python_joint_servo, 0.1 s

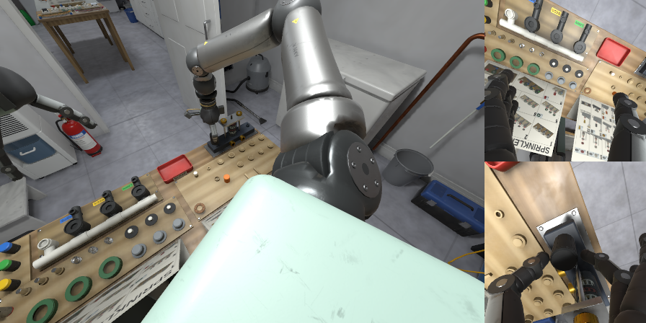R joints -54 123 30 92 -61 18 160, 513 -481 85, 0 0 -100, 77 -64 0, 41, tips 0 -31 145, 23 95 135, 0 28 146, -23 94 136. L joints 133 -14 -121 57 -83 57 -118, 557 -68 363, 0 0 -100, 0 -100 0, 126, tips 0 76 145, 23 -74 147, 0 -74 147, -23 -74 147. Torso joints 730. Camera 96 -67 622, 33 -52 -79, -84 -54 0
right.servo_j([-0.936, 2.146, 0.523, 1.613, -1.061, 0.308, 2.791])
right.gripper.move(0.041)
right.move_thumb(0.000, -0.031, 0.145)
right.move_index(0.023, 0.095, 0.135)
right.move_middle(0.000, 0.028, 0.146)
right.move_ring(-0.023, 0.094, 0.136)
left.servo_j([2.326, -0.238, -2.112, 0.993, -1.449, 0.993, -2.063])
left.gripper.move(0.126)
left.move_thumb(0.000, 0.076, 0.145)
left.move_index(0.023, -0.074, 0.147)
left.move_middle(0.000, -0.074, 0.147)
left.move_ring(-0.023, -0.074, 0.147)
torso.move(0.730)

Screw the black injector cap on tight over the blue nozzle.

right.servo_j([-0.916, 2.170, 0.475, 1.615, -1.024, 0.329, 2.527])
right.move_index(0.023, 0.102, 0.129)
right.move_ring(-0.023, 0.102, 0.129)
